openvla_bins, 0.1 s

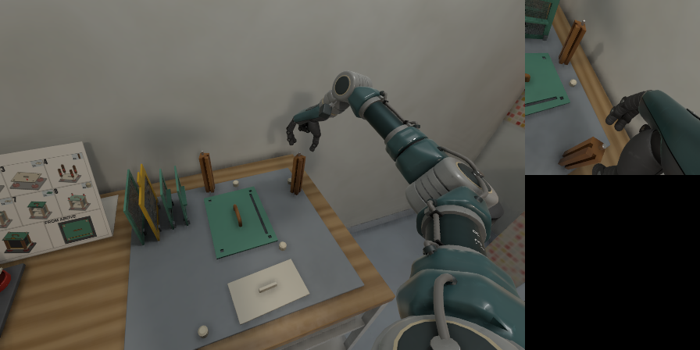R 124 -97 771, 0 75 66, -81 -39 44, 52, tips 15 13 124, 24 80 126, 7 80 125, -10 40 66, -22 39 60. Base. Head -34 41. Camera 668, 0 -75 -66

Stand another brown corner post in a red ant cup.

128 130 133 128 128 128 139 128 128 128 128 128 128 128 128 128 128 128 128 128 128 128 128 128 128 128 128
